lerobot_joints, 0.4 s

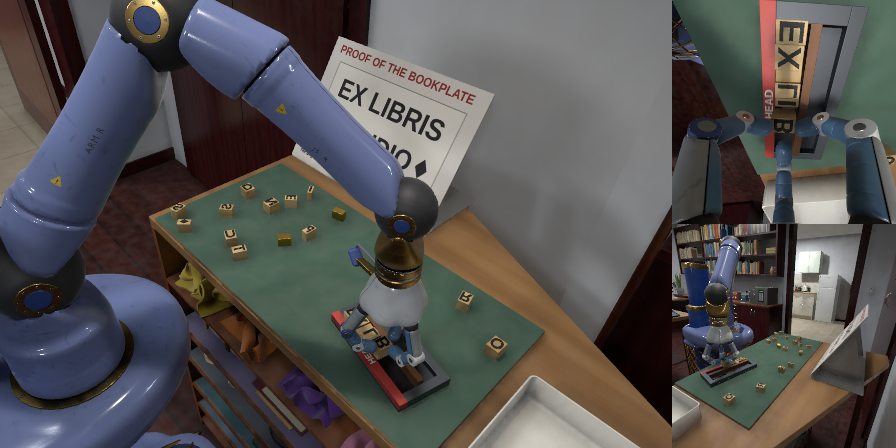R joints 8 31 -35 107 21 48 -17, 418 -266 50, -1 -3 -100, 81 -59 1, 23, tips 0 -23 133, 18 11 133, -12 7 129. Torso joints 452. Base. Camera 55 -555 642, 51 59 -62, 77 -64 4
{"j1.pos": 8.5, "j2.pos": 30.8, "j3.pos": -34.6, "j4.pos": 106.8, "j5.pos": 20.7, "j6.pos": 48.3, "j7.pos": -16.7, "grip.pos": 16, "thumb_x.pos": 0.0, "thumb_y.pos": -23.1, "thumb_z.pos": 133.1, "index_x.pos": 18.4, "index_y.pos": 11.1, "index_z.pos": 133.0, "middle_x.pos": -12.3, "middle_y.pos": 6.8, "middle_z.pos": 129.0, "t1.pos": 452.5, "forward.pos": 0.0, "left.pos": 0.0, "turn_left.pos": 0.0}

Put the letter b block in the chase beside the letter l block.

{"j1.pos": 8.5, "j2.pos": 31.8, "j3.pos": -33.9, "j4.pos": 106.8, "j5.pos": 21.3, "j6.pos": 47.3, "j7.pos": -16.6, "grip.pos": 6, "thumb_x.pos": 0.0, "thumb_y.pos": -17.1, "thumb_z.pos": 130.1, "index_x.pos": 13.3, "index_y.pos": 2.1, "index_z.pos": 127.9, "middle_x.pos": -12.0, "middle_y.pos": 7.2, "middle_z.pos": 129.3, "t1.pos": 452.5, "forward.pos": 0.1, "left.pos": 0.0, "turn_left.pos": 0.0}
